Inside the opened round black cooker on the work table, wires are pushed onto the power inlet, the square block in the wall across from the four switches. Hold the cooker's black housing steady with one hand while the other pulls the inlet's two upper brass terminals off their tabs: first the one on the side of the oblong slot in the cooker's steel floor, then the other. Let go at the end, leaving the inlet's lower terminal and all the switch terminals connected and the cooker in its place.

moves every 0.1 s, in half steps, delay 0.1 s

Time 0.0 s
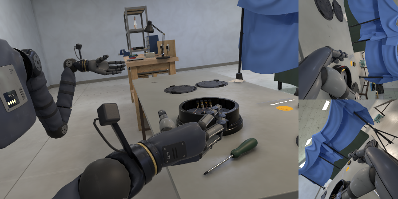C515 R518534350528490596596496472096t515488623i521606624m504606625r487607622l472604602e413578292 L458513501586483452449459424096t515512623i521394624m504394625r487393622l472396602e384581469

hold
R500504500 L500504500
R500516500e500516500 L500516500e500516500
R500530500e500532500 L500530500e501532503
R500542500e500542500 L500542500e500542500
R500550500e496542499 L500550500e497546490
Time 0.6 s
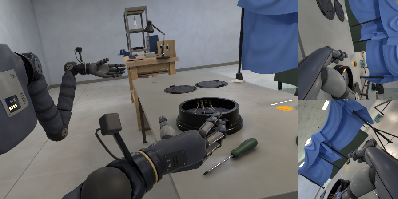C515 R518539350528490596596496472096t515488623i521606624m504606625r487607622l472604602e412581292 L458518501586483452449459424096t515512623i521394624m504394625r487393622l472396602e384585469

R500552500e496542499 L500550500e497546490
R500544500e498542499 L500542500e499542497
R500538500e500540500 L500540500e499540502
R500540500e500540500 L500540500e500540500
R500538500e500540500 L500538500e501540503
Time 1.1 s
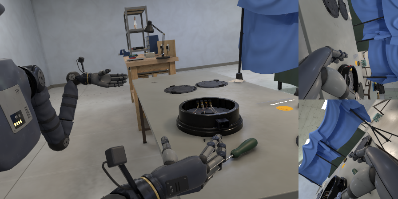C515 R518552350528490596596496472096t515488623i521606624m504606625r487607622l472604602e412593292 L458531501586483452449459424096t515512623i521394624m504394625r487393622l472396602e383597467

R500540500e500540500 L500540500e500540500
R500540500e500540500 L500540500e500540500
R500536500e502540501 L500536500e501540503
R500526500e506540502 L500526500e505536515
Re506524502 L500512500e504520512
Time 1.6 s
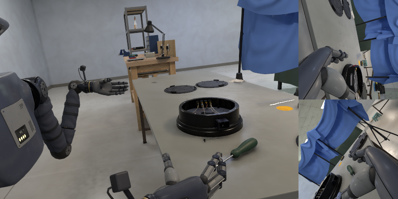C515 R518562350528490596596496472096t515488623i521606624m504606625r487607622l472604602e412604292 L458541501586483452449459424096t515512623i521394624m504394625r487393622l472396602e383608467

R500502500
hold
hold
hold
hold
Ri499500500m500495500r500499500
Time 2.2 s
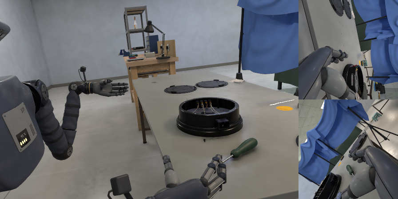C515 R518563350528490596596496472096t515488623i521606624m504606625r487607622l472604602e413607293 L458542501586483452449459424096t515512623i521394624m504394625r487393622l472396602e384610469

Ri497500500m500471496r500482501l500495503
Ri495500500m501446477r501452490l503467506
Ri495500500m502446460r502437461l507440489
Rm502467455r502455449l507441460
Rm501489470r502480459l502468454
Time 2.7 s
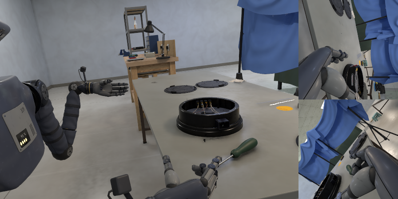C515 R518563350528490596596496472074t515488623i516605624m505549596r489548599l477557603e413607293 L458542501586483452449459424096t515512623i521394624m504394625r487393622l472396602e384610469

Rr501497482l501494468
Rr500499496l501501491
Rr500501495l501501496
hold
Rl500500498
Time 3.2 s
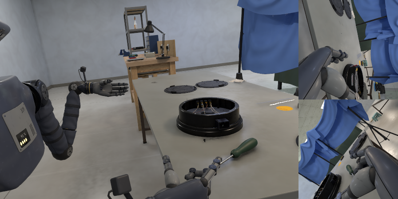C515 R518563350528490596596496472072t515488623i515605624m506544575r490540568l479539561e413607293 L458542501586483452449459424096t515512623i521394624m504394625r487393622l472396602e384610469

Rr500500499l500500499
Li498500500m500512501r500507501l500501500
Li496500500m500543488r500533498l502518507
Li495500500m501559464r502562474l505549500
Lm502545454r502556453l507563475
Li498500500m502521464r503533451l505546453
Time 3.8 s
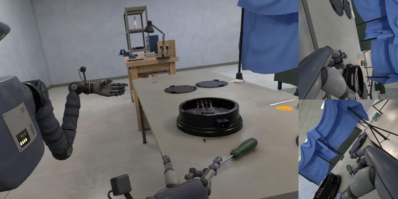C515 R518563350528490596596496472072t515488623i515605624m506544575r490540566l479539560e413607293 L458542501586483452449459424082t515512623i518394624m504435614r487428618l473416609e384610469

Lm501505484r502508471l503518460
Lm501502493l500501479
Lm500501495l501500496
Lm500500497r500499496l501499496
hold
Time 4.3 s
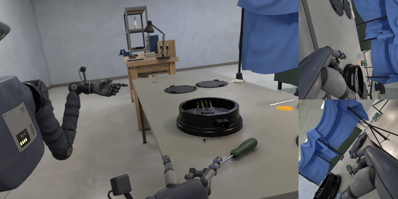C515 R518563350528490596596496472072t515488623i515605624m506544575r490540566l479539560e413607293 L458542501586483452449459424072t515512623i516395624m506456576r490461570l478462562e384610469

Lr500500498l500500499
Lr500500499l500500499
hold
Ll500499500
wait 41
R507494516493498502500t500503501i500493502 L521498491506504500500t500497501i500503501
R516488534484498502500t500505502 L544496481510510502500t500489501i499511501
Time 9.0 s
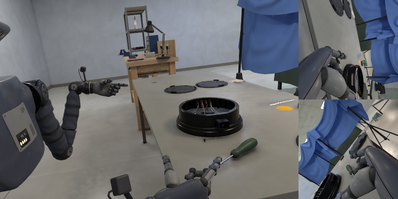C515 R518563350528490596596496472072t515488623i515605624m506544575r490540566l479539560e413607293 L458542501586483452449459424072t515512623i516395624m506456575r490460566l479461560e384610469

R526482553475496503500 L569496473516514502500t500489501i499511501
R530478566471496503500t500505501 L582496466520518504500t500488500i500513500
R532476571469496503500t500504501i500496501m500500499 L588494462522520504500t500489500i500512500
R532478571466496504500t500509502i500490502m500500497r500500498l500500498 L591494461522520504500t500487500i500513500
R532478571466496504500t500502500i500498500m500500499r500500499l501500500 L591496461523520503500t500486500i500513500
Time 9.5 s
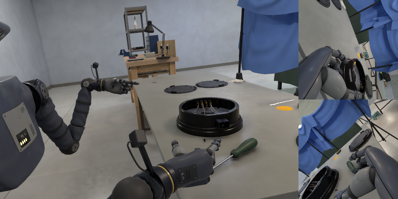C515 R525559365524512596597493477061t515494625i515598626m506544575r490540566l479539560e430604299 L476541493578494438439469427048t515497624i515411625m506456575r490460566l479461560e392606476

R533478573468496505500t500507501i500495501m500500498r500500498l500500499 L589496460523520503500t500488500i500512500
R533480573468496505500t500511501i500491501m501500497r500500497l500500497 L589496460520518504500t500490500i500512500e561470524
R533480573467496502500t500496499i500505499m500500501r500500501l500500501 L591498461520518504500t500491500i500512500e565466519
R533482573467496502500 L592500459523520503500t500491500i500512500e564462517
R533482575468496505500m500500503r500500502l500500502 L590500458523520503500t500491500i501511500
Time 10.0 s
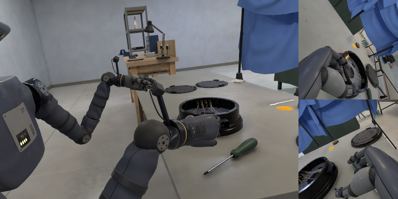C515 R534555385519541589598490483046t515505626i515588628m506544571r490540563l478539557e453593310 L500541482565510425427481435022t515480624i515430625m506456575r490460566l479461560e407598484

R533484575468496505500r500500501l500500501 L588500457522520504500t500490500i500505500
R533486575466494504500 L588502457522518504500t500497500
R533488575467494502500e560418545 L589504455523518503500t501491498i502511497m500500498r500500499l500500499
R534490576469496503500e557404535 L589506454521520502500t500498500i500502500m500500499r499500500
R535494574469496503500e549400545 L587508453523520503500t500493498i501506498r500500499
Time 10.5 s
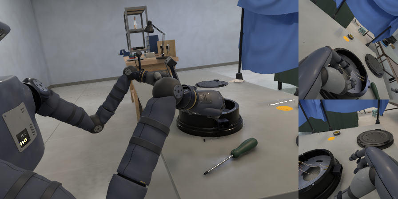C515 R542552405513567573599489492061t515495625i515598626m506544574r490540566l478539560e471574324 L524543470549529418416491447005t515469624i516441625m506456574r490460566l479461560e425586486

R535496574469496503500e534410567 L586512452523520503500t501482493i502515493m500500498r500500498l500500498
R534500576469496503500e520418585 L584518451523518503500t500499500i500501500m500500501r500499500l500500501
R534506578469496503500e510416594 L581522448521518502500t501492498i501507498m500500499r500499499l500500499
R531516573469496503500e499414590 L573530447520518504500t502484494i503515493m500500497r500500497l500500498
R528524565471496503500e488410590 L561538449520518504500t500504502i499493502m500500501r500500501l500500501
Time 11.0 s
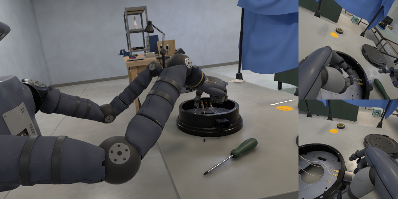C515 R552552425508586550600491499061t515495625i515598626m506544574r490540566l478539560e479549343 L547548457532547418407498463000t515461623i517448623m506456573r490460565l478461559e443572480

R523526550478498502500e482424583 L543538457516514502500l500500501
R518526537482498502500e474444578 L526536467513510501500m500500502r500500502
R509520521489498500500e477468553 L513526479509506499500m500500501r500500501l501500501
L504510491
hold
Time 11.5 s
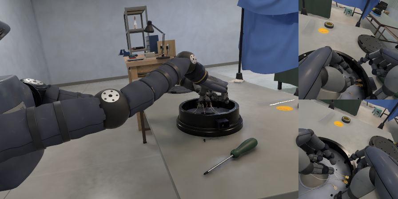C515 R557559436505595531600493504061t515495625i515598626m506544574r490540566l478539560e474531364 L557558447521558422403500475001t515465624i516442625m506456574r490460566l478461559e451565473

L501498498500500500500
hold
hold
hold
R502510501 L500504500494498509500
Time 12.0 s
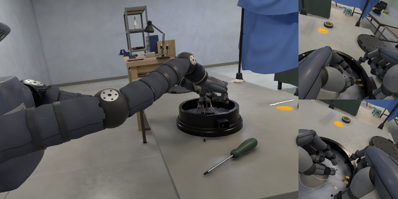C515 R557559437505595531600493504061t515495625i515598626m506544574r490540566l478539560e474532364 L557558447520559422403500475001t515465625i516442625m506456574r490460566l479461560e451566473

R504522501 L500510500491494518500
R503532503e499506502 L503516499487492523500e503492497
R502536501e501506496 L503518499485492526500e510484491
R501534496e507510488 L503518497485494528500
R500530496e508510486 L502516494483492526500
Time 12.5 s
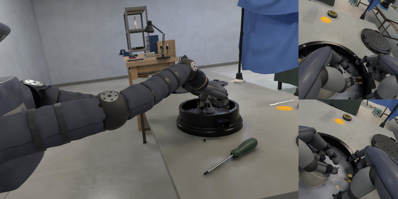C515 R558565437505595531600493504061t515495625i515598626m506544574r490540566l478539560e474533364 L557561446515554417406482471001t515465625i516442625m506456574r490460566l479461560e453563471

R500528494e507510488 L502518494483492526500
R501524496e504508491 L504518495485492528500
R501526496t497499500 L505516493485492528500
R500522496t496499500 L503516488485492528500
R500528496t496499499 L504516489485492526500
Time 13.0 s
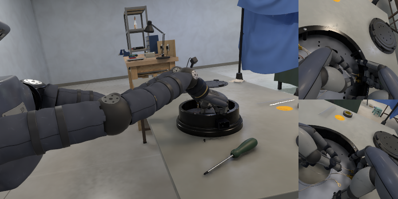C515 R558571436506595531600492504060t518496625i515598626m506544574r490540566l478539560e475535362 L558565445509543410417454470001t515465625i516442625m506456574r490460566l479461560e456558468

R502532494t495499499e503510493 L506518490485492526500
R502532494e504510495 L508518490483492528500
Rt493496498e504510491 L508518490485492526500
Rt492495498 L506516490491494518500
R501532496t492494498 L506510491497498507500
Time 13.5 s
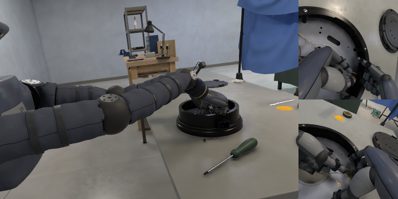C515 R558572436508595530600491504057t519499625i515598626m506544574r490540566l478539560e475534361 L558569441507530405434429473001t515465625i516442625m506456574r490460566l479461560e460548464

Rt491493498 L504508495
Rt491493498
hold
Rt491494498
Rt491495498m500499501
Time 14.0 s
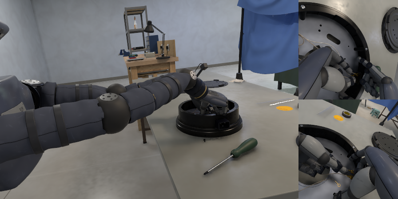C515 R558572436508595529600491503060t517496625i515598626m506544574r490540566l478539560e475534362 L558569441507530405436428473001t515465625i516442625m506456574r490460566l479461560e461547463

hold
Rt491495498 Li499499501
R501532496504498506500
R501536496t491496498 L508502497499498502500
R501540496m499501500 L512498498499492502500i500498500
R500542496t491498498r500501501 L513500494500492500500
Rm500501499 L510510491
R501542496 L508514486
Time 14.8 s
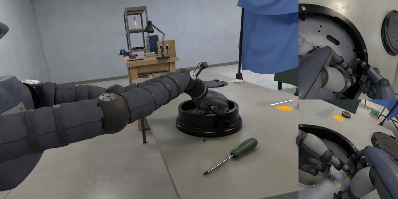C515 R558572436509595529599490503061t516495625i515598626m506544575r490540566l478539560e475535362 L560569440511530405437428470001t515465625i516442626m506456574r490460566l479461560e460549463

L507514483497502501500m499500500
Rt491494497 L505514483497504501500
L503512482499504502500
R502542501t493494497r500500501 L503512482499504502500i499497501
Rt495494498m500499500
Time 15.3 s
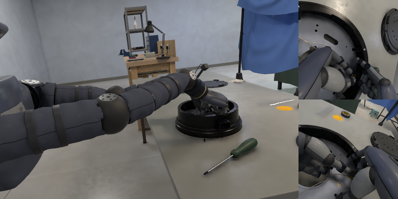C515 R558572435509595529599490503060t512496624i515598626m506544574r490541566l478539560e475535361 L559570438510530405436429471001t515465625i516442625m505456574r490460566l479461560e460550462

Rt496493498 L505512487i499496501
R499542502t497494498i499501499r500500501
Rt497495498 Lm501500500
Rt498495498i499502499
Rt498495499 Li499495501
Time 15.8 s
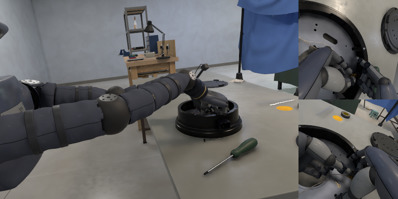C515 R558572435510595529599489503060t512495624i515596626m506543574r490540566l478539560e475535361 L559570438509530405436429471001t515465625i516442625m506456574r490460566l479461560e460550462

Rt498495499i499504499
Rt498495499
Rt498497499m500500501
Rt498498499r500499500
Ri499504499m500501500 L506510496
Rt498499499m500501500r500500499 L505506509499500504500
Rt499498499r500500499 L505500515500498504500i499495501
Rt498498500 L507494516501496503500
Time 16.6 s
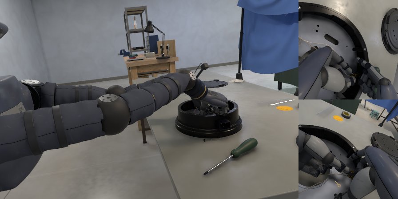C515 R558572435510595529599489503061t514494624i515598625m506544574r490540567l478539560e475535361 L559569439509531405437428471001t515465625i516441625m506456574r490460566l479461560e461549463

L510496513502494501500
R502542501t498498500 L513502510i500499500
R501542503t499501500 L512510503499496502500i500503500
Rr500499499 L510516496499498502500
Rt499502500i499504499 L509522493
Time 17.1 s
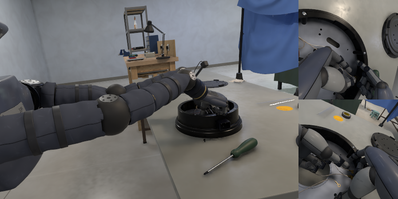C515 R558572435509595529599489504063t514493624i515598625m506544575r490540567l478539560e475535361 L560568440513532406439428468003t515465625i515439626m506456574r490460566l479461560e461548463

Rm500500499 L508518490500502500500i500502499
R501542503t499501500 L506516490
R501542503r501500498
Rm500499500
hold
L505508498m499500500
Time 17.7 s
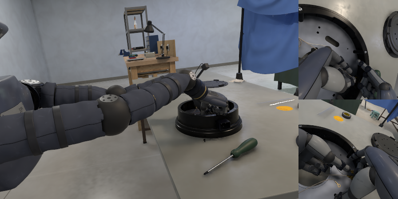C515 R558572435510595529599489504061t514495624i515599625m506543574r490541566l478539560e475535360 L561570439512532406438429467001t515465625i516442625m506456574r490460566l479461560e461549462

R501542503i499503499r500499499
Rt500501500 Ll500501500
hold
Ri498502499 L507508494499502502500
Rt501500500 L504510489499504502500
L504510484497504501500m501500500
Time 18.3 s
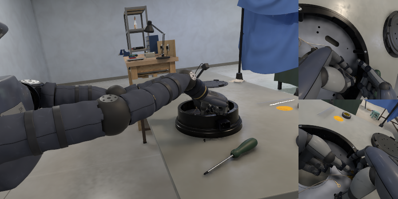C515 R558572435510595529599489504060t514496624i515599625m506543574r490540566l478539560e475535360 L560570439512532406438429468001t515465625i516442625m506456574r490460566l479462560e461549462

L502512484497504501500
Rt500499500 L503512486l500499500
Rm501501501 L503514488499504502500
L504512491
hold
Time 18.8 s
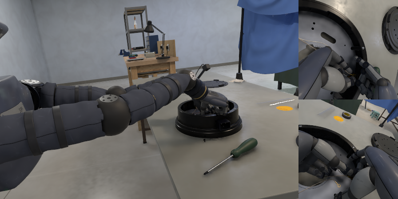C515 R558572435510595529599489504061t515495624i515598625m506543574r490540566l478539560e475535360 L560571436509533406437429469001t515465625i516442625m507456575r490460566l479461560e461549461

Ri498503499
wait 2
L506510491m499501499l500500499
Rm499500500 L506512490t499495500i500503500
Li501504500l501500500
Rr499499500 Lt500494500i501505500
Rm499500499 Lt500494500i500501500m501500500l500500501
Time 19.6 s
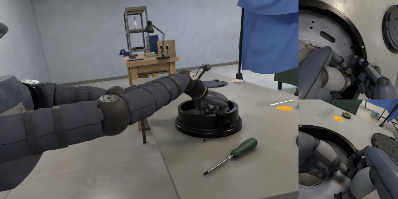C515 R558572435510595529599489504061t515495624i515598625m506544575r490540566l478539560e475535360 L560571435509533406437429469000t515462625i516443626m506457574r490460566l479461559e461549461

Lt500497499i500503499
Lt501484494i503516494m500499499r500500498l500500499
Rm500499500r500500499 Lt502472487i505528487m500500497r500500497l500500497
Rm501500500 Lt504464481i507536480l501500497
Rr501500499 Lm500500497r500500497l501500497
Ri497503499 Lt503467482m500500497r500500497l501499498
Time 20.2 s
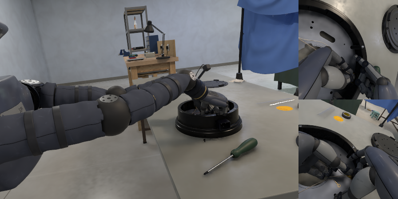C515 R558572435510595529599489504061t515495624i515599625m506544574r489540566l478539560e475535360 L559571435508533406437428470000t517457624i516445625m506457571r490460563l479461557e461550461

Li507533481m500500497l500500498
Lm500500497r500500497l500500498
Ri498501499m500500501
L508508501m500500497r500500497l500499498
L509508506
L506508511
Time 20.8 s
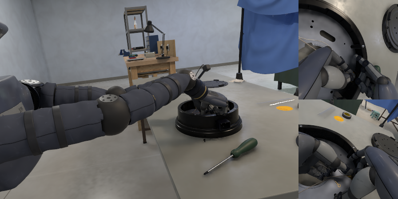C515 R558572435509595529599489505061t515495624i515598625m506544575r490540566l478539560e475535361 L559571435508532406437428470000t518457624i516446625m506456567r491460559l479460553e461549461

R502542501m500499500 L507508516m500500497r499499498l500499498
R503542499 L507506520498498499500
R503542497 L506506524
R503542499 L505504530m500499499r500498499l500499499
L503504536
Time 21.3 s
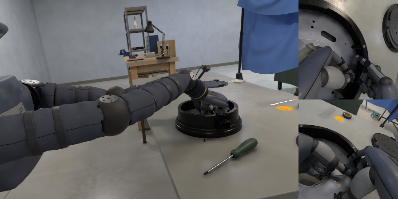C515 R558572435509595529599489505061t515495624i515598625m506543575r490540566l478539560e475535360 L559572436508532406437428471000t518457624i517448625m506456564r490459556l478459551e461550461

Rm500500499 L503506529
R502542501i499502499 L503506529i506528483m500499500r500499500
Rm499501499 L502506529t501477488i504520489m500500502r500500502l500501501
L502506522t499496497i501502498m500501504r500502506l501502505
Ri499504500 L505510509t497510500i498490501m500501509r500503506l501502506
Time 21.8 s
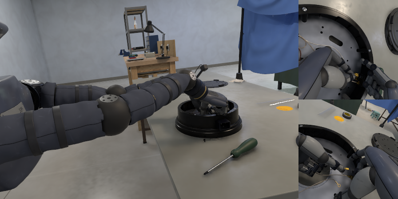C515 R558572435509595529599489505060t515495624i515597625m506543574r490540566l478539560e475535360 L558571442509532406437428470000t518458624i517449624m506455563r490457556l478458551e460549464

R501542503m500500501 Lt497512501i498487502m500501506r500502507l501502507
Rm501500501 L506508502t497513501i498486502m500500503
Lt499506501i499494501m500500502r500499503
Lt500501500i500499500m500500502r500500502l500500501
Ri500499500 Lr500500501l500500501
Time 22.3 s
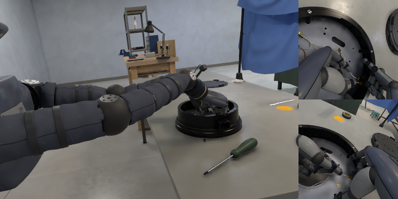C515 R558572435509595529599489504062t515495624i514601625m506544575r490540566l478539560e475535361 L558572443509532406437428470009t515470625i515436626m506456571r490460565l479461559e460548464

Lm500500502
Ri500499500
Ri501501499
hold
hold
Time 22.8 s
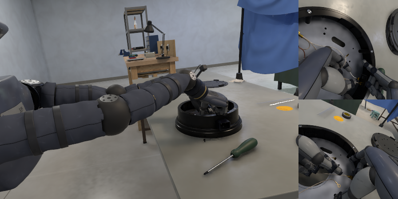C515 R558572435509595529599489504059t515495624i515595627m506544575r490540566l478539560e475535361 L558572443509532406437428470007t515469624i515437626m506457574r490460566l479461560e460548464

Rm500500499r500500501
hold
hold
R501542503
Rm499499500
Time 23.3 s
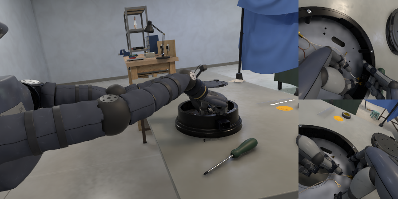C515 R558572435510595529599489504059t515495624i515594627m506544574r490540566l478539560e475535361 L558572443508532406437428470007t515469624i515437626m506457574r490460566l479461560e460548464

Rr501501500
hold
L508504501501502496500
L506498500507504488500
L506492502512504481500
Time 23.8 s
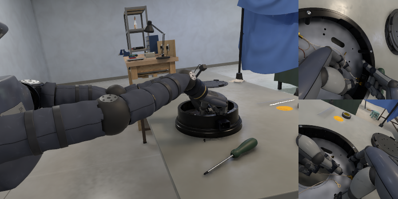C515 R558572435510595529599489504059t515495624i515594627m505543574r490540566l478539560e475535361 L558571443508533406435431470007t515469624i515437626m506457574r490460566l479461560e460549464

Rm501501500 L503490503515506474500
L504486501516508470500
L502486501516508470500
Rm500500501r500500501 L498488499516508470500
L496488499516508470500
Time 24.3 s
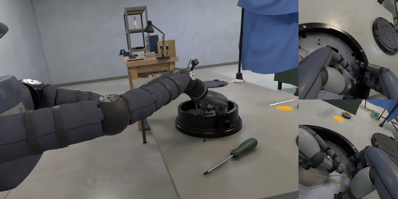C515 R558572435510595529599489504059t515495624i515594627m506544574r490541566l478539560e475535361 L557566443513544411417455466007t515469624i515437626m506457574r490460566l479461560e456560467

L495490496514510469500
L494492493514510469500e476534516
L493500491516508470500
L496510490516508470500
L499516487516508470500
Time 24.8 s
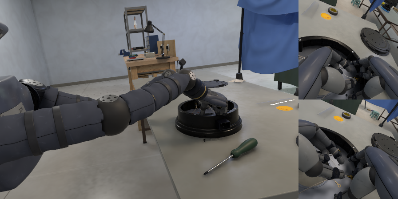C515 R558572435510595529599489504059t515495624i515594627m506544575r490540566l478539560e475535361 L554563441521553418406487468007t515469624i515437626m506457574r490460566l479461560e450570471

L503520486516508470500t500499500i500502500
L505522487514508471500t500496499i500505499
L507522488513508473500t501485496i502516495m500500498r500499498l500500498
L508520490509504482500t500495499i501506499m499500500r500499500l501500500
L507520492503502493500t501487495i502513495m500500498r500500498l500500498
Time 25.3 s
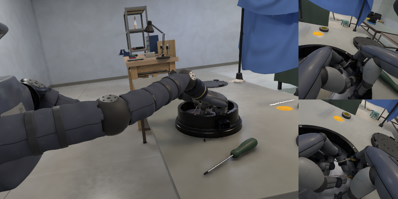C515 R558572435510595529599489504059t515495624i515594627m506544575r490540566l478539560e475535361 L554567438530558424405518475000t516461623i517446623m506456573r490460565l479461559e445578470

L509516495t499506502i499493502m500500501r500500501l500500501
Lt501496499i501504499m500500499r500500499l500500499
Lt501491497i501508497m500500497r500500497l501500497
Rm500500499r499500500 Lt500500501i500499500m500500501r500500501l500500501
Lt500497500i500501500m500500499r500500499l500500499
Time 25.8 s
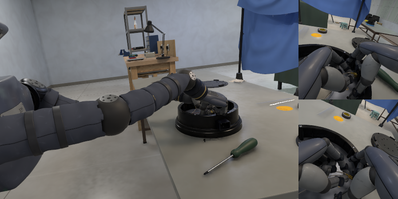C515 R558572435510595529599489504059t515495624i515594627m506544575r490540566l478539560e475535361 L555568437531557424405520476000t516458622i517450623m506456571r490460563l479461557e444580469

Lt500497499i500502499m500500497r500499498l500499498
Lt500506501i499494502m500500502r500500502l500500501
L507510503m500500502r500500502
Rm500500501 L507510503m500500502r500501503
Rr501500502 Lm500500501r500500501
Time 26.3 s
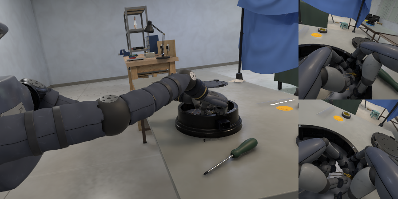C515 R558572435509595529599489504059t515495624i515594627m506544573r489540565l478539560e475535361 L555569437531557424405520476000t515464624i516443625m506456573r490460565l479461559e444580469

R506506502499500502500 Lm500500501
hold
R506508502504500501500r501500501
hold
hold
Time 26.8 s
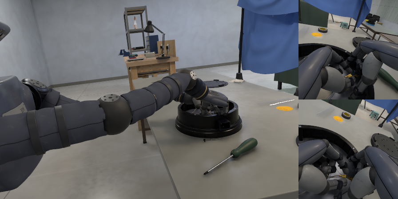C515 R559572436510595528599488504059t515495624i515594627m506544574r490540567l478539560e475535361 L555569437531557424405519476001t515465624i516441625m506456574r490460566l478461559e444580469

Rr500500499
hold
hold
R496528499503500508500 L500502500
R494544498506500511500e503510493
